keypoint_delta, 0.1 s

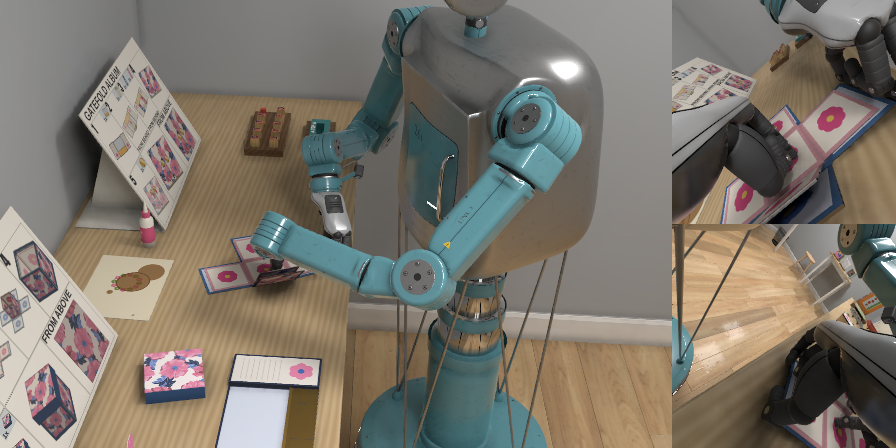R 25 1038 1498, -9 99 -6, 28 -3 -96, 22, tips 16 21 106, 17 73 108, 6 44 74. L -96 1026 1454, 0 97 22, 27 22 -94, 0, tips 21 -44 80, 18 -46 124, 6 -44 75. Base. Camera 1040, 2 54 84, 100 -3 0

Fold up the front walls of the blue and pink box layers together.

R500501500500499500500499500t500500500i500500500m500500500 L501505500501500498502501498t500500500i500498500m500500500 B500500500
